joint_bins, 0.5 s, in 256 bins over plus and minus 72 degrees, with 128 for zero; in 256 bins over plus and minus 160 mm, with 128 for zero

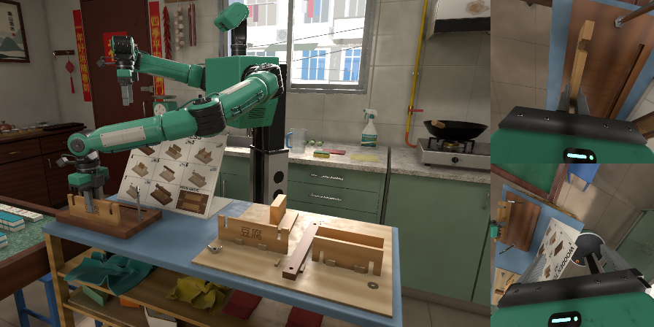R joints 105 27 -88 102 -76 96 -83, 537 -59 372, 0 -1 -100, -34 -94 1, 110. L joints 75 29 -88 62 -99 79 -22, 736 243 71, 0 0 -100, -83 -56 0, 10. Torso joints 749. Base. Camera 825 1280 476, -51 -82 -27, -85 53 0

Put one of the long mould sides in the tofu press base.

128 128 128 128 128 128 128 255 128 128 128 128 128 128 128 60 128 128 128 128
